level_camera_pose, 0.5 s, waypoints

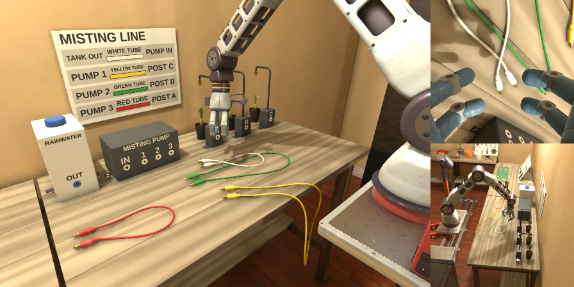R 8 343 798, -5 98 -21, -11 -21 -97, 51, tips 18 -38 140, 18 29 131, -18 29 131, -18 -29 131. Base. Camera 443, -1 42 91, 100 2 0
R502586449495598479489479403051t500500500i500500500m500500500r500500500 B500500500

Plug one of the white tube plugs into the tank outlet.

R495600451497597476501476403026t500515491i500490499m500490499r500510499
